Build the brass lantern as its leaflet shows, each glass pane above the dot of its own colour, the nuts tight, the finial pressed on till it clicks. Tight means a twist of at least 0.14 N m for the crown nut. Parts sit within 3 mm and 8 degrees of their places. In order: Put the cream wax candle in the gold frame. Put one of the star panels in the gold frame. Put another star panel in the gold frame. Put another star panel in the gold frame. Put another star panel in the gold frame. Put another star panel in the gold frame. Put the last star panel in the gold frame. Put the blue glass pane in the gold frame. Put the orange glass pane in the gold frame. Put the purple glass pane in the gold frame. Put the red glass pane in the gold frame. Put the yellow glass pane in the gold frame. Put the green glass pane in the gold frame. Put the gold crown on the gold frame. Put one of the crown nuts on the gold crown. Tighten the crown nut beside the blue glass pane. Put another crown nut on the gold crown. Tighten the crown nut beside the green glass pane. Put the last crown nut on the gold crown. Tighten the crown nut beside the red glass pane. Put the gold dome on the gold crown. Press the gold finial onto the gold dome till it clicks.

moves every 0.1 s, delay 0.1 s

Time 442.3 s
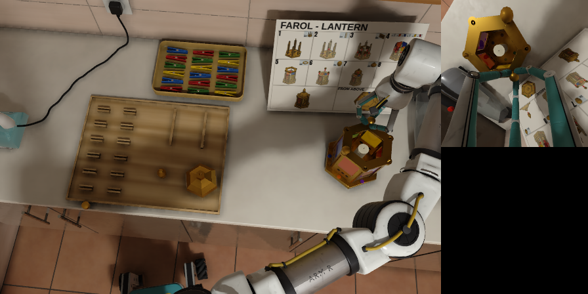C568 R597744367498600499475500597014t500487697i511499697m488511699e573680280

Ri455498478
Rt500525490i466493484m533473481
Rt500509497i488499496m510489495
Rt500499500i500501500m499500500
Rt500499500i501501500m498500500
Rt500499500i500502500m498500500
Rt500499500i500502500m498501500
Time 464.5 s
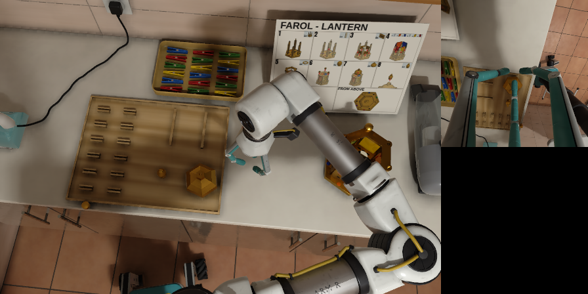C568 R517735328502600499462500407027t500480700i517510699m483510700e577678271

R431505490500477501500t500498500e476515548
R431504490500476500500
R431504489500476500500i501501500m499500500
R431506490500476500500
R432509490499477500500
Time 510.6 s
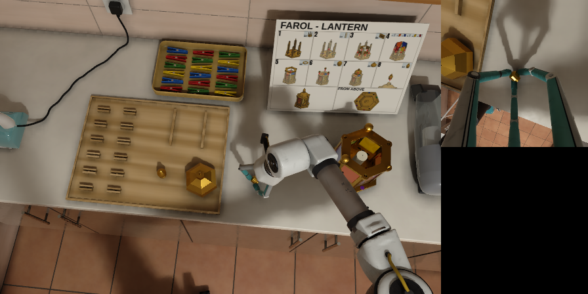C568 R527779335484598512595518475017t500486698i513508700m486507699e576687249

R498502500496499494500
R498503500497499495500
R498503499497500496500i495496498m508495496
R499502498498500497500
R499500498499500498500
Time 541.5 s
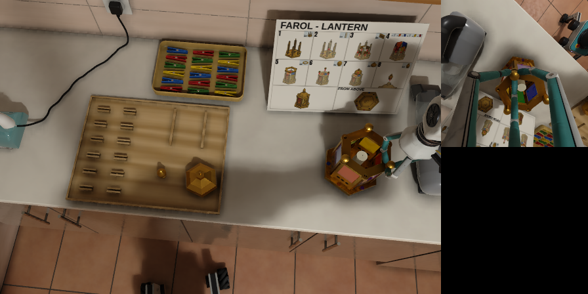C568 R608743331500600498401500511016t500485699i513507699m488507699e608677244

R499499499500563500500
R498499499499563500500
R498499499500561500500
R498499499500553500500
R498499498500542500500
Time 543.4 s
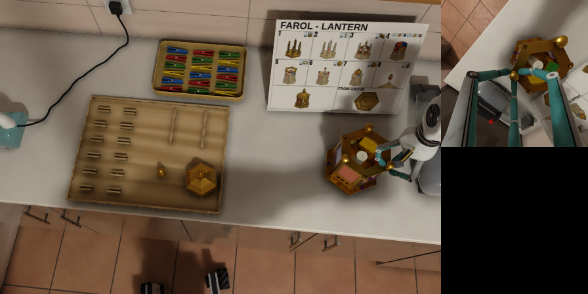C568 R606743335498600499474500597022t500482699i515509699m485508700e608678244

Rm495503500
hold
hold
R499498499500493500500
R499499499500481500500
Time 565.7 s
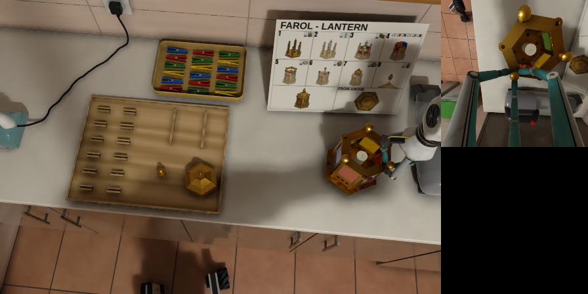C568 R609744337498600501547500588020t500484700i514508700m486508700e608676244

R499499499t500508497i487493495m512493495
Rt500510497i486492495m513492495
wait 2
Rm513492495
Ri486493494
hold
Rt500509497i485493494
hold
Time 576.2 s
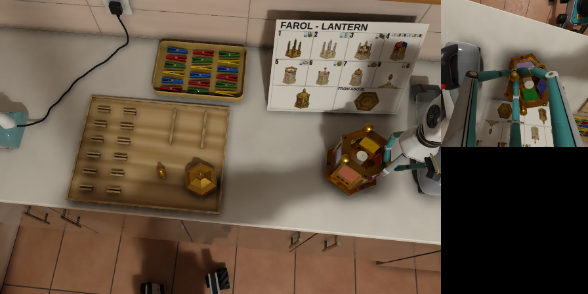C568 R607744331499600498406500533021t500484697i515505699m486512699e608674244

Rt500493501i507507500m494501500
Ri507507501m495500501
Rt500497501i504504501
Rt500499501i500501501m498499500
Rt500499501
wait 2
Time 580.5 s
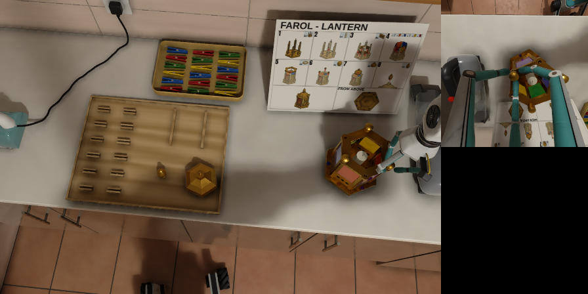C568 R606744332498600499415499553027t500480697i518508698m484512698e608675243

Ri502502501m497500501
Rt500498501
Ri501501500
hold
R499498499e500495503
R499493499
R498486499t500499500i501501500m499500500
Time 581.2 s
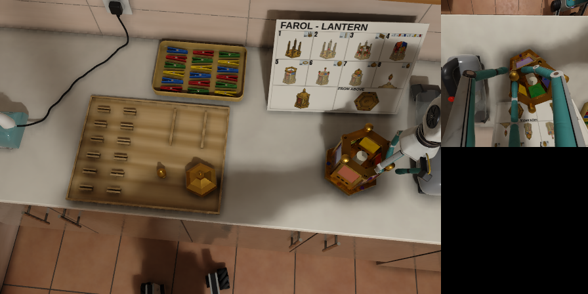C568 R607744332498600499415499553036t500476700i521512699m479512700e608674244

R497477498
R495469499500499499500
R483470500500497499500
R469478500500495500500
R452489501500492500500
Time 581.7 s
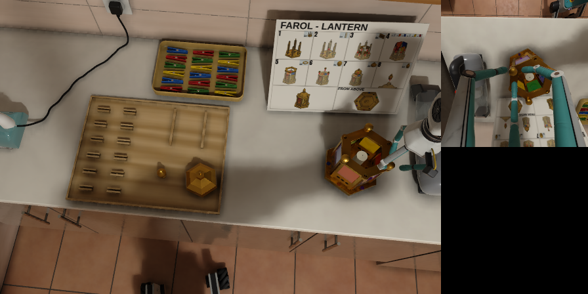C568 R605735332499600499415500552037t500475700i522513699m479512700e608674244

R442496501500490500500m499501500
R435501501499489500500
R433503501499489500500
R432503501500489501500
R432503500500489501500
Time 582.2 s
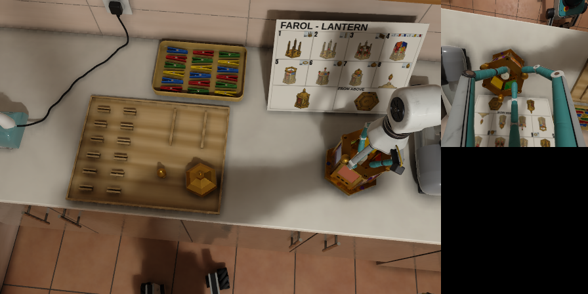C568 R580734332500600498408500539038t500475700i522513699m478513700e607677250

R433503500500488501500
R433502500500488500500
R433503501500489500500
R432503500500489501500t500499500
R432503500500489501500e483520538
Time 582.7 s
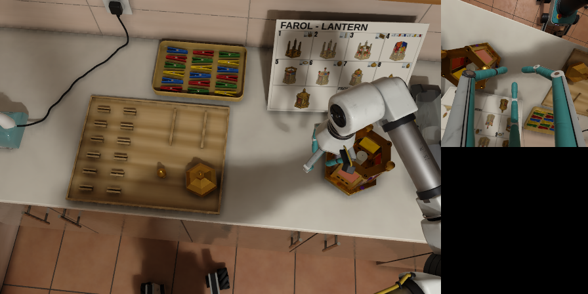C568 R552735331500600499403500523038t500475700i522513699m478513700e603686264

R432503500500489501500e480519540
R432503501500489500500e477519542
R433503500500488500500e474518543
R433502500500488500500e473509542
R434503499500489500500e472500540
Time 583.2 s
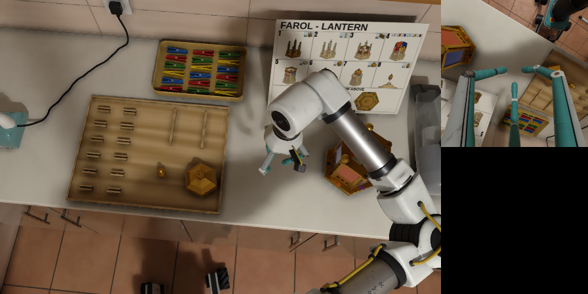C568 R525737331500600498400500507039t500474700i522513699m478513700e591694283

R434506499500490500500e470499539
R434511498500491501500e469499537
R436517497500492501500e468502534
R439521497500493501500e467506531
R445522497500495501500
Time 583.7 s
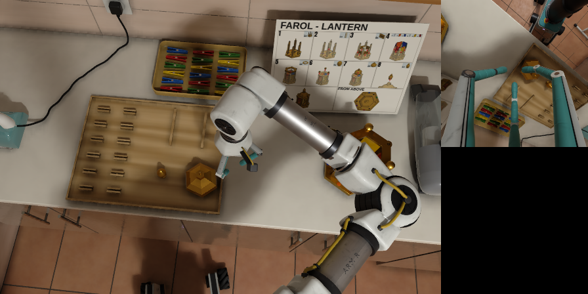C568 R498742330500600498400500493039t500474700i522513699m478513700e576694299

R451523497500496501500
R463522497500497500500
R474522498
R485519498
R493516499
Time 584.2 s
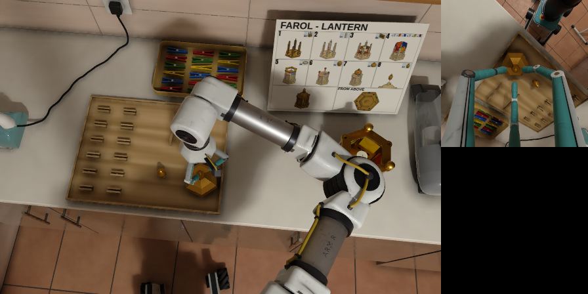C568 R482752328500600498401500488039t500474700i522513699m478513700e566699306

R497510499
hold
hold
hold
hold
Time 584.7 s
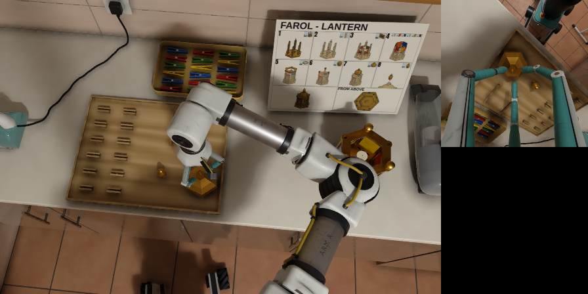C568 R481755329500600498401500488039t500474700i522513699m478513700e565700306

hold
hold
R499499499
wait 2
R500504500
R501509501t500501500
R502516501500499500500
R502519501i499499500m501499500
R501520500t500501500
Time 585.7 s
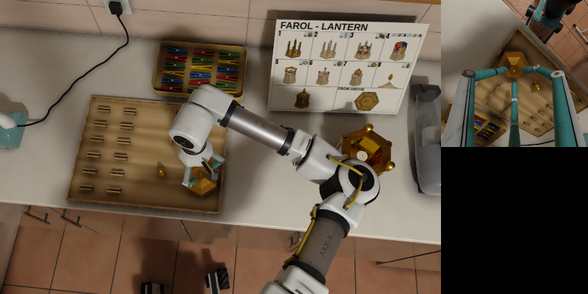C568 R481759329500600498401500488038t500475700i522513699m478513700e566701306

R501519500
R500516499
R500513498
hold
R499503499
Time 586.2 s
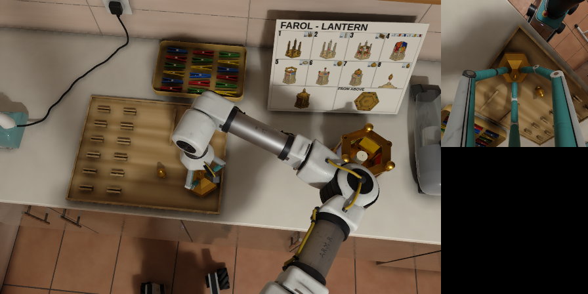C568 R482767329500600498401500487036t500475700i521512699m479512700e567705304

hold
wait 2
Rt500503500i498499500m503499500
Rt500503499i497498499m504498499
R499498498t500507498i491495498m509495497
Rt500501500i500500501m500499500
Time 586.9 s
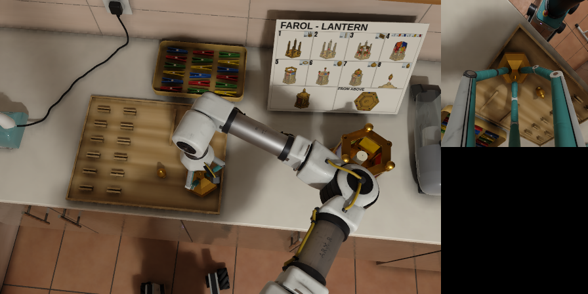C568 R482767330500600498401500487030t500478699i519511699m482511699e567705304

Rt500504499i496498499m505497499
Rt500508498i490494497m510494497
Rt500500501i498499501m500500501
Rt500498501i500500501m500500501
Rt500503499i494497498m506497498
Rt500508497i489494495m511494496
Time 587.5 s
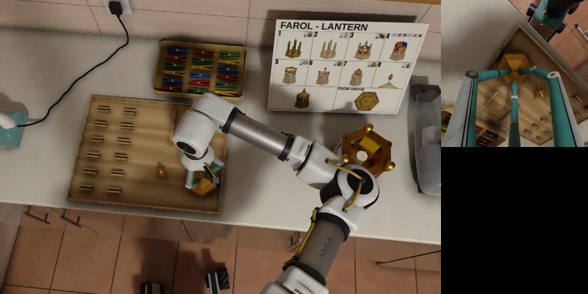C568 R482767329500600498401499487020t500483698i514508699m487508698e567705304

Rt500506498i491495497m508495497
Rt500506499i490495497m510495497
hold
Rt500506498i490494496
Ri489494496m510494496
Rt500507498m511494496
hold
Rt500507498i488494496
Rm512494496
R499497499t500508497i487493495m512493495
R499493499m513493495
R499488499
R499482499t500509498i486492495m514492495
R499481499
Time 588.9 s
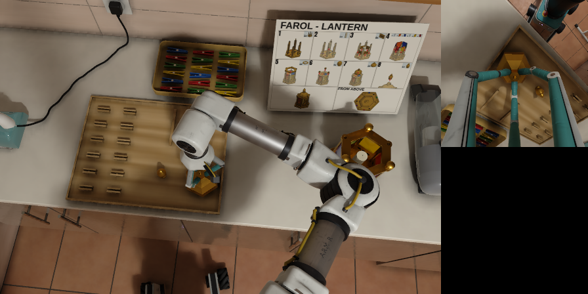C568 R482765329500600498401500487019t500484698i514508698m487507698e567705304

R499482499t500509497
R499487499t500510497
R499491499
hold
hold
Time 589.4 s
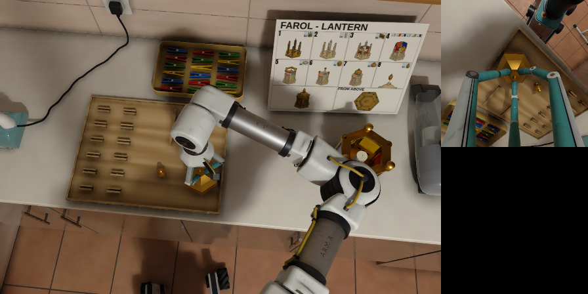C568 R482760330500600498401500487019t500484698i514508698m487507698e566702305

hold
R501495499
R504491499
R509484500
R512479500500501500500
R516473500
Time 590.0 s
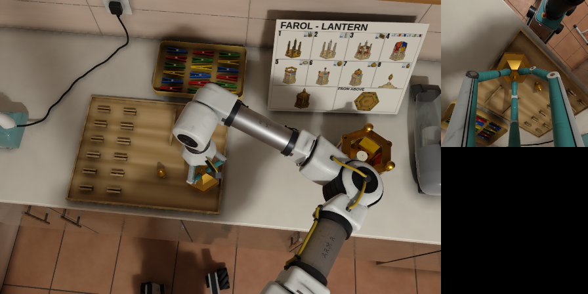C568 R484757330500600498401500487019t500484698i514508699m487507698e567701305

R519468500500501500500
R523463500500501500500
R526460500500502500500
R531462500
R537466501500503499500
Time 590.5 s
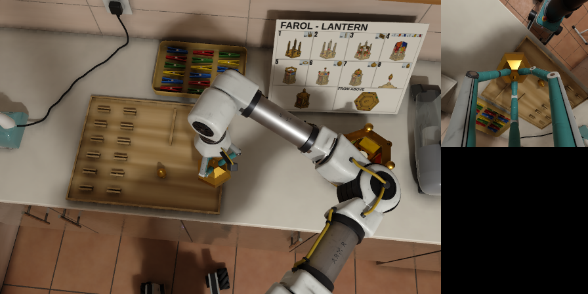C568 R494742331499600498401499490019t500484698i514508698m487507698e575694300

R545472502500503499500
R551476503500504499500
R554478503500504500500
R556480503500504500500
R555480503500503500500
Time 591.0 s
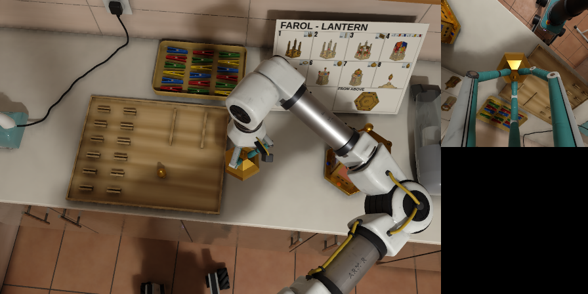C568 R513733333499600498400499494019t500484698i514508698m487507698e585689292

R555480503500503499500
R554479503500504499500
R555479502500504499500
R555479502500504499500
R555480502500504499500
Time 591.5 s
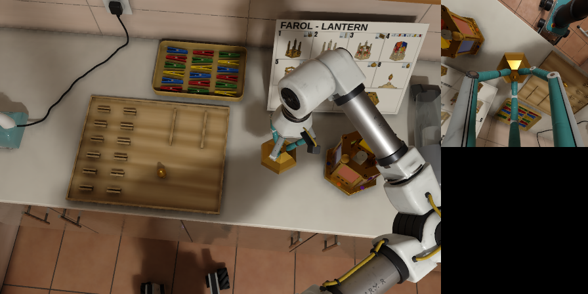C568 R539724336499600498400499500019t500484698i514508698m487507698e596684277

R554481502501504500500
R553483502
R551487502500503500500
R550492502
R549496503500503499500
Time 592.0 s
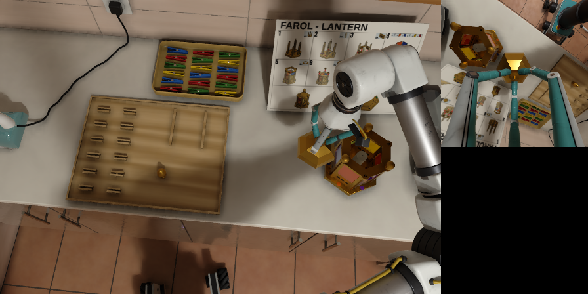C568 R561718338498600498400499505019t500484698i514508698m487507698e601681268

R549498503500503499500
R549498502
R549498502500503500500
R547498502
R543499501501502500500
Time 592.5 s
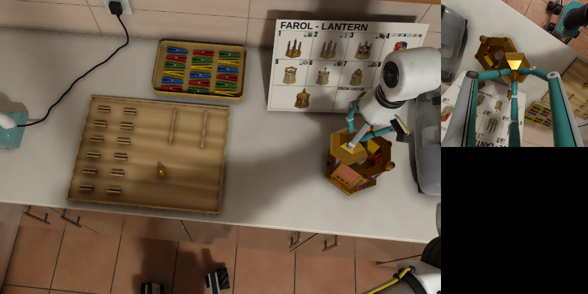C568 R582719340498600497400498508019t500484698i514508698m487507698e603680263

R537500501501502500500
R531503500
R521508500
R512513499
R504514499i486493495m515493494
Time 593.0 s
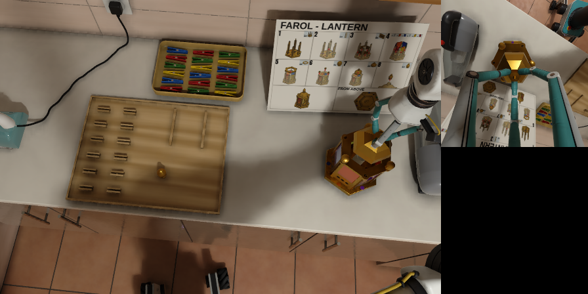C568 R594721341498600498401498510019t500484698i514508698m487507698e604679261

R500511499
R498506499
hold
hold
hold
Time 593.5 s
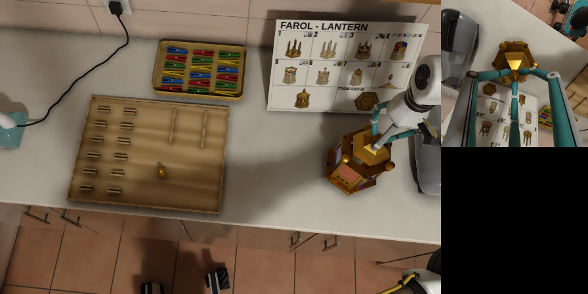C568 R595725341498600498401498510019t500484698i514508699m487508698e605680259

hold
hold
R499497498
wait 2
R498501497500501500500
R498505497500502499500
R498509497
R499509498
R499509498
R499508498
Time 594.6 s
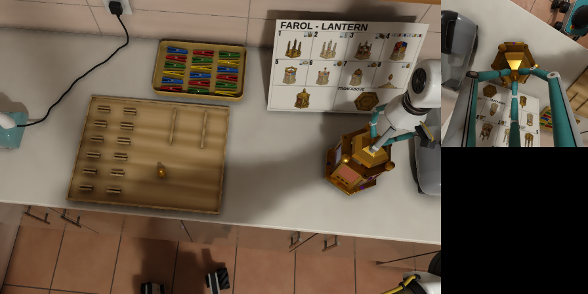C568 R595728341499600498401499512019t500484698i514508699m487508698e605680258

hold
R498501499
hold
Rm514491494
hold
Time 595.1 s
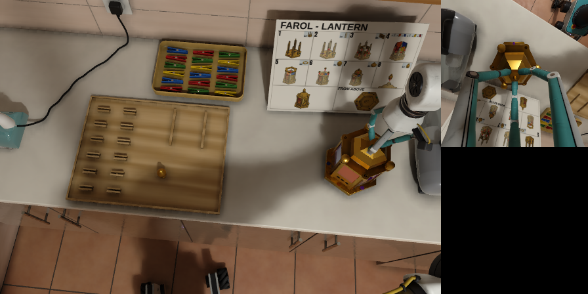C568 R595731341499600498401499512019t500484698i514508699m487508698e605680257

hold
R499498499
R499499500499500500500
R499500500
R498501499
R498502499
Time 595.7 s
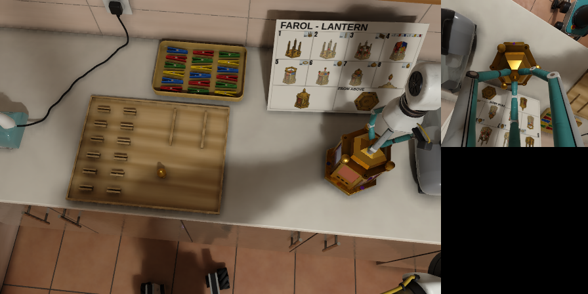C568 R595731341499600497401499512019t500484698i514508699m487507698e605680258

R499503498
R499503498
R499503498
R498502498
hold
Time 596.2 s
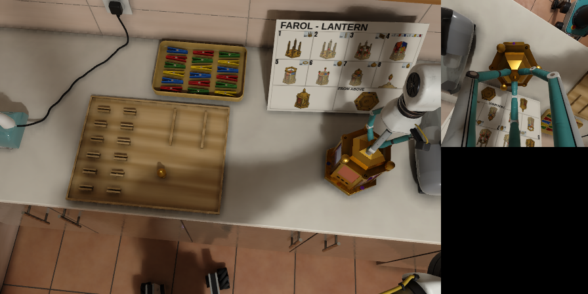C568 R595733341499600497401499512019t500484698i514508699m487508698e605680258

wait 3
R499499498t500505499i493497498m507496498
Rt500501500i500500501m500500501
Rt500499500i501500500m499501500
Rt500498500i501501500m499501500
Rt500498499i502501499m499501499
Rt500497500i502501500m498501500
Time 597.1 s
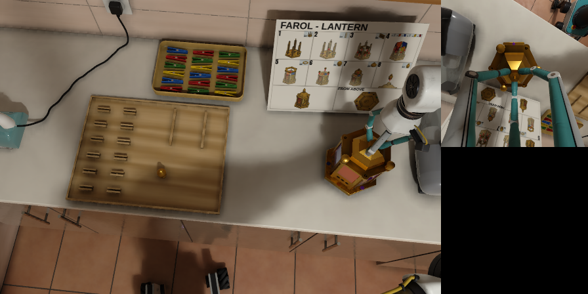C568 R595733341499600497401499512024t500481698i516509699m485509699e605680257

Rt500495500i506503500m494503500
Rt500495501m494503501
Rt500496501m495503501
Ri502501501
hold
Rt500499500
